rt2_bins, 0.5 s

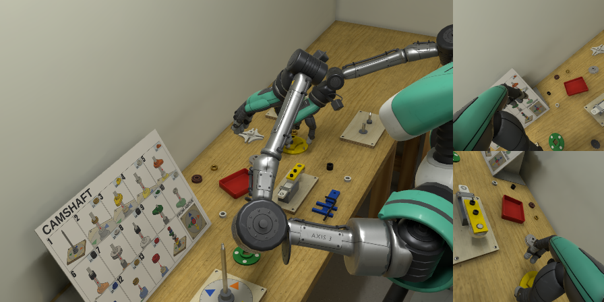R 556 -255 66, 0 -1 -100, 77 64 0, 50, tips 15 14 124, 24 79 125, 6 79 125, -10 40 66, -22 39 60. L 459 97 332, 0 0 -100, -100 0 0, 96, tips 15 12 123, 21 -106 124, 4 -106 125, -13 -107 122, -28 -104 102. Base. Camera -103 1050 1059, 47 -67 -57, -83 -55 -4

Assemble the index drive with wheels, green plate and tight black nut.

0 155 95 127 128 129 128 122 128 128 128 128 128 128 128 128 128 128 128 128 128 128 128 128 128 128 128 128 128 0 128 128 128 128 128 128 128 128 128 128 128 128 128 128 128 128 128 128
